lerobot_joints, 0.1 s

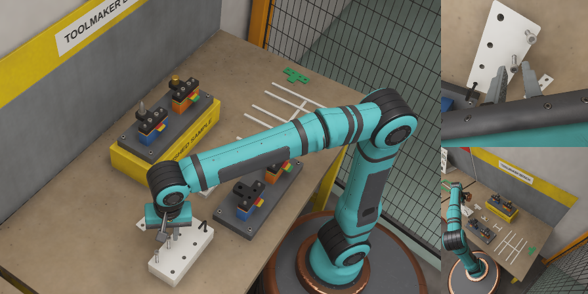R joints -43 0 101 0 79 102, 494 407 102, 0 0 -100, 86 52 0, 24. Camera 147 1043 1292, 22 -62 -76, -91 -41 7
{"j1.pos": -43.3, "j2.pos": -0.2, "j3.pos": 100.8, "j4.pos": -0.3, "j5.pos": 79.0, "j6.pos": 102.2, "grip.pos": 22}

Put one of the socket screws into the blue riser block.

{"j1.pos": -43.4, "j2.pos": 0.0, "j3.pos": 101.4, "j4.pos": -0.3, "j5.pos": 78.3, "j6.pos": 102.2, "grip.pos": 22}
